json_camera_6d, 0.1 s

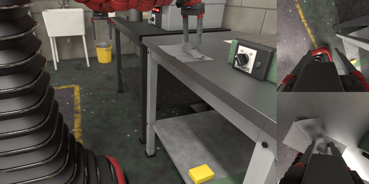R 220 -212 803, 13 87 48, 65 30 -70, 50. L -206 -314 1136, 1 89 45, 100 -2 2, 80. Camera 1087, -1 -89 -45
{"right": {"position": [0.220, -0.212, 0.803], "rotation": [0.753, -0.405, 0.520, 0.645, 0.296, -0.704], "gripper": 0.050}, "left": {"position": [-0.206, -0.314, 1.136], "rotation": [-0.023, -0.447, 0.894, 1.000, -0.018, 0.016], "gripper": 0.080}}

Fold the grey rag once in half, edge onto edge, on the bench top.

{"right": {"position": [0.230, -0.213, 0.812], "rotation": [0.877, -0.276, 0.394, 0.475, 0.372, -0.798], "gripper": 0.050}, "left": {"position": [-0.206, -0.314, 1.136], "rotation": [-0.022, -0.447, 0.894, 1.000, -0.018, 0.015], "gripper": 0.080}}
